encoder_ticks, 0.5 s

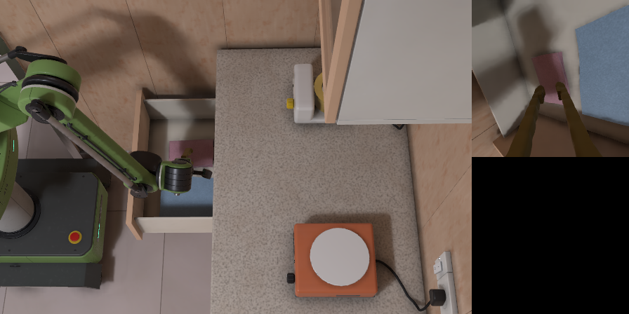R joints 6 53 163 35 93 -6, 673 78 66, 0 58 -82, 0 -82 -58, 24. Torso joints 82. Camera 914 -723 1923, -4 40 -92, 100 1 -4
2119,2656,3904,2449,3105,1983,24,82

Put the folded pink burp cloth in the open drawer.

2029,2474,3762,2262,3057,2060,80,82
